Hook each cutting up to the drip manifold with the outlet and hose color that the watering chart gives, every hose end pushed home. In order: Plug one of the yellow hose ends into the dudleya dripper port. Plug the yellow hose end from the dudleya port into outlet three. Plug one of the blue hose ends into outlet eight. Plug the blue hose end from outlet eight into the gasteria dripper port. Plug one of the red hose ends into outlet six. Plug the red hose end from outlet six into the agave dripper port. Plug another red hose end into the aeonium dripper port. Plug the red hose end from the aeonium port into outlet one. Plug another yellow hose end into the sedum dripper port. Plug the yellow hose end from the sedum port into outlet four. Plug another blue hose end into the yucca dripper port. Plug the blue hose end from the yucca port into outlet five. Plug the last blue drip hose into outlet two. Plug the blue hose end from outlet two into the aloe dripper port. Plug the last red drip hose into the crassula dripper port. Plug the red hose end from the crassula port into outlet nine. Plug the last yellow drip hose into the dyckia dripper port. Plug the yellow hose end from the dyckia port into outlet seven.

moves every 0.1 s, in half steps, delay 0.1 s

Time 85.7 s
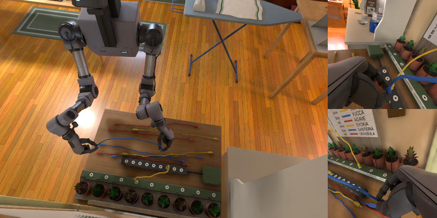C562 R415752328566572521509521403000t514540623i521555624m505545562r488543556l472540551e394747414 L504751324470573438405479522000t515463624i521443625m505455563r488457556l472460551e480756426

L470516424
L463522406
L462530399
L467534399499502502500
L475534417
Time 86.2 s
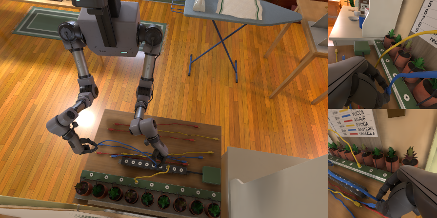C562 R415752328565573521509521403000t514540623i521555624m505545562r488543556l472540551e394747414 L496757302470573439405479523000t515463624i521443625m505455563r488457556l472460551e478750414

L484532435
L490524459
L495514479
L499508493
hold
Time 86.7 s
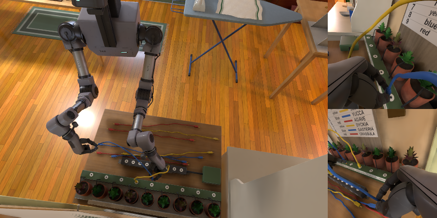C562 R415752328566572521509521403000t514540623i521555624m505545562r488543556l472540551e394747414 L493763290469572439405479523000t515463624i521443625m505455563r488457556l472460551e478742405

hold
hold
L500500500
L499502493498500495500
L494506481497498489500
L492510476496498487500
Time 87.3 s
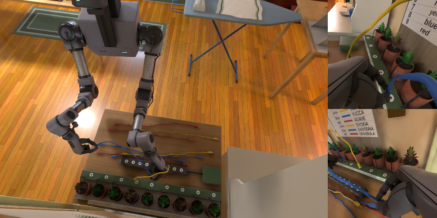C562 R415752328566572521509521403000t514540623i521555624m505545562r488543556l472540551e394747414 L493763289470573438405480523000t515463624i521443625m505455563r488457556l472460551e478742404

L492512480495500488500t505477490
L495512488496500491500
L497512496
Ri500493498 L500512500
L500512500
